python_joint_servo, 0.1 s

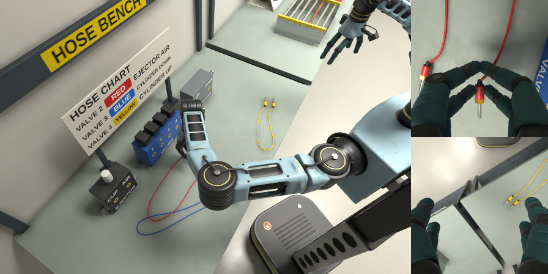R joints 103 47 -69 108 -71 115 157, 404 -177 315, 0 0 -100, 0 100 0, 112, tips 19 -66 131, 19 66 131, -19 66 131, -19 -66 131. L joints 94 78 -105 98 -96 87 57, 426 454 66, -10 14 -98, 80 60 0, 0, tips 19 6 130, 19 -5 130, -19 -12 130, -19 13 130. Torso joints 705. Base. Camera -44 647 913, 49 -28 -82, -48 -87 1
right.servo_j([1.790, 0.812, -1.207, 1.877, -1.242, 2.011, 2.739])
right.gripper.move(0.112)
right.move_thumb(0.019, -0.066, 0.131)
right.move_index(0.019, 0.066, 0.131)
right.move_middle(-0.019, 0.066, 0.131)
right.move_ring(-0.019, -0.066, 0.131)
left.servo_j([1.641, 1.354, -1.830, 1.704, -1.682, 1.525, 1.001])
left.gripper.move(0.000)
left.move_thumb(0.019, 0.006, 0.130)
left.move_index(0.019, -0.005, 0.130)
left.move_middle(-0.019, -0.012, 0.130)
left.move_ring(-0.019, 0.013, 0.130)
torso.move(0.705)
base.move(0.000, 0.000, 0.000)

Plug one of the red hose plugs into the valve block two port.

left.servo_j([1.636, 1.346, -1.809, 1.656, -1.636, 1.559, 1.215])
left.move_thumb(0.019, 0.000, 0.127)
left.move_index(0.019, 0.006, 0.124)
left.move_middle(-0.019, -0.001, 0.125)
left.move_ring(-0.019, 0.001, 0.125)
